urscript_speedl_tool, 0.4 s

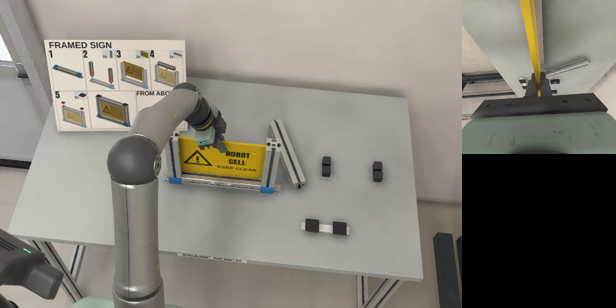R 8 1270 831, 42 91 -4, 10 0 99, 6. Camera 1475, 2 84 54, 100 -2 0

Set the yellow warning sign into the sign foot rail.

speedl(in_tool([0.009, 0.000, 0.021, 0.00, 0.00, 0.00]), a=5)
rq_move(255)
